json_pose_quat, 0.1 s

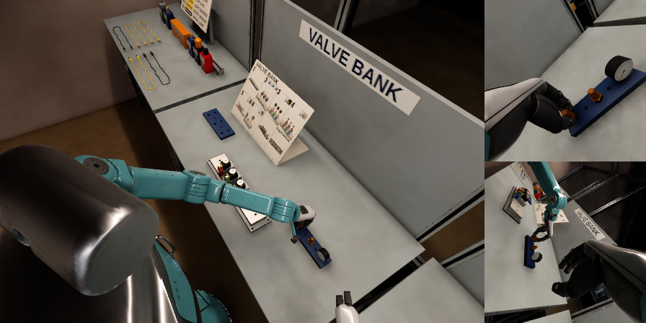R 481 -260 172, 50 19 -85, 45 78 44, 30, tips 15 24 125, 24 69 125, 6 69 125. L 581 28 45, 0 0 -100, -100 0 0, 9, tips 14 -34 124, 24 -57 126, 7 -59 126. Base. Camera 182 -229 977, 30 53 -79, 87 -49 0
{"right": {"position": [0.481, -0.260, 0.172], "rotation": [0.220, 0.285, 0.917, 0.169], "gripper": 0.030, "thumb": [0.015, 0.024, 0.125], "index": [0.024, 0.069, 0.125], "middle": [0.006, 0.069, 0.125]}, "left": {"position": [0.581, 0.028, 0.045], "rotation": [0.001, -0.708, 0.706, 0.000], "gripper": 0.009, "thumb": [0.014, -0.034, 0.124], "index": [0.024, -0.057, 0.126], "middle": [0.007, -0.059, 0.126]}, "base": [0.000, 0.000, 0.000]}

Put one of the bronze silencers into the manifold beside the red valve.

{"right": {"thumb": [0.015, 0.024, 0.124], "index": [0.024, 0.069, 0.126]}, "left": {"position": [0.581, 0.028, 0.068], "rotation": [0.001, -0.715, 0.700, 0.000], "gripper": 0.000, "thumb": [0.016, -0.048, 0.120], "index": [0.023, -0.049, 0.123], "middle": [0.006, -0.051, 0.122]}}
